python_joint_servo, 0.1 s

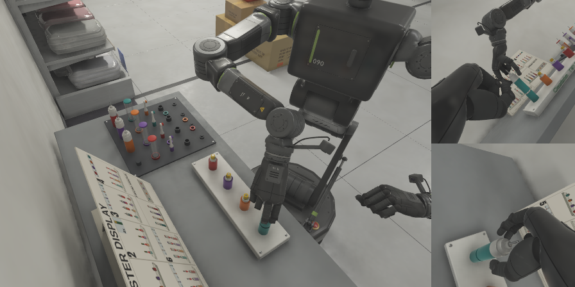R joints 87 12 -92 87 51 -68 64, 538 65 138, 0 -1 -100, 94 33 0, 42, tips 14 18 124, 24 76 126, 7 75 125, -10 40 66, -21 39 59. L joints 13 82 -50 111 29 38 19, 388 249 117, 55 -57 -61, -25 58 -77, 0, tips 35 -65 102, 21 -42 64, 6 -40 64, -10 -38 59, -22 -37 55. Torso joints 278. Base. Camera 916 159 741, -57 -40 -72, -59 80 2
right.servo_j([1.512, 0.207, -1.603, 1.518, 0.893, -1.184, 1.112])
right.gripper.move(0.042)
right.move_thumb(0.014, 0.018, 0.124)
right.move_index(0.024, 0.076, 0.126)
right.move_middle(0.007, 0.075, 0.125)
right.move_ring(-0.010, 0.040, 0.066)
right.move_little(-0.021, 0.039, 0.059)
left.servo_j([0.226, 1.436, -0.881, 1.930, 0.502, 0.669, 0.331])
left.gripper.move(0.000)
left.move_thumb(0.035, -0.065, 0.102)
left.move_index(0.021, -0.042, 0.064)
left.move_middle(0.006, -0.040, 0.064)
left.move_ring(-0.010, -0.038, 0.059)
left.move_little(-0.022, -0.037, 0.055)
torso.move(0.278)
base.move(0.000, 0.000, 0.000)

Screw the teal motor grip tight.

right.servo_j([1.514, 0.273, -1.598, 1.480, 1.121, -0.944, 0.603])
right.move_thumb(0.015, 0.018, 0.124)
right.move_little(-0.021, 0.039, 0.060)
left.servo_j([0.225, 1.435, -0.881, 1.928, 0.501, 0.670, 0.332])
left.move_thumb(0.035, -0.065, 0.101)
